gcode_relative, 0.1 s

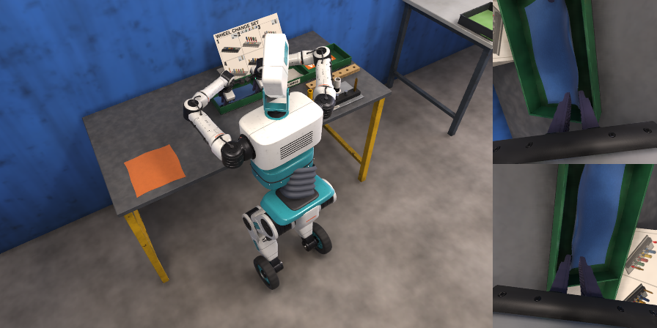R 585 -216 853, 40 -4 -91, 91 -10 41, 19. L 606 -19 856, 40 -5 -91, -91 10 -41, 18. Base. Camera -932 692 2264, 58 -30 -76, -54 -84 -8

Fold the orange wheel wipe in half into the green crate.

T1 G91 G1 X-0.8 Y0.0 Z1.2
T2 G91 G1 X-0.7 Y0.3 Z1.3
